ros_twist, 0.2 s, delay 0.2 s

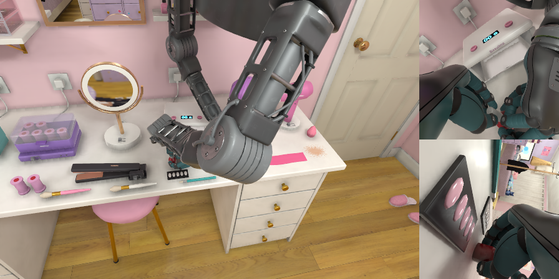R 195 -68 24, 70 -56 -44, 63 78 1, 25, tips 16 25 124, 23 65 125, 6 66 125, -10 43 56. L 203 -72 71, 0 0 -100, 36 93 0, 1, tips 15 -38 124, 23 -59 126, 6 -50 124, -10 -43 56. Base. Camera 438 561 730, -40 -63 -66, -86 51 4

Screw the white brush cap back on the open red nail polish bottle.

right_twist: {linear: {x: 0.000, y: 0.000, z: 0.000}, angular: {x: 0.00, y: 0.00, z: 0.00}}
right_gripper: {position: 0.009}
right_thumb: {thumb_x: 0.000, thumb_y: 0.000, thumb_z: 0.000}
right_index: {index_x: 0.000, index_y: 0.000, index_z: 0.000}
right_middle: {middle_x: 0.000, middle_y: 0.000, middle_z: 0.000}
right_ring: {ring_x: 0.000, ring_y: 0.000, ring_z: 0.000}
left_twist: {linear: {x: -0.001, y: -0.001, z: 0.003}, angular: {x: 0.04, y: 0.00, z: -0.68}}
left_gripper: {position: 0.000}
left_thumb: {thumb_x: 0.000, thumb_y: 0.000, thumb_z: 0.000}
left_index: {index_x: 0.000, index_y: 0.000, index_z: 0.000}
left_middle: {middle_x: 0.000, middle_y: 0.000, middle_z: 0.000}
left_ring: {ring_x: 0.000, ring_y: 0.000, ring_z: 0.000}
cmd_vel: {linear: {x: 0.000, y: 0.000}, angular: {z: 0.00}}
